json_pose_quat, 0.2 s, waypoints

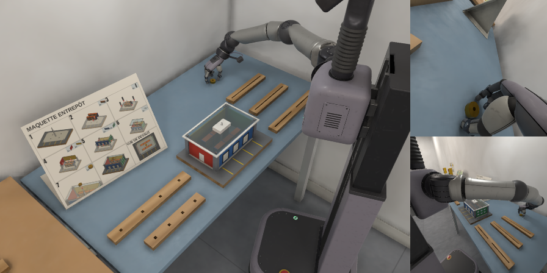R 551 -405 752, 0 0 -100, 74 67 0, 26, tips 13 13 104, 13 66 106, 5 37 62, -8 34 55. Base. Camera 123 1002 1809, 23 -69 -69, -95 -31 -1
{"arm": {"position": [0.551, -0.405, 0.752], "rotation": [0.002, -0.405, -0.914, 0.000], "gripper": 0.026, "thumb": [0.013, 0.013, 0.104], "index": [0.013, 0.066, 0.106], "middle": [0.005, 0.037, 0.062], "ring": [-0.008, 0.034, 0.055]}, "base": [0.000, 0.000, 0.000]}

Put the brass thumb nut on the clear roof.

{"arm": {"position": [0.552, -0.405, 0.752], "gripper": 0.031, "thumb": [0.013, 0.010, 0.104], "index": [0.012, 0.071, 0.105], "middle": [0.005, 0.037, 0.063], "ring": [-0.008, 0.034, 0.056]}}
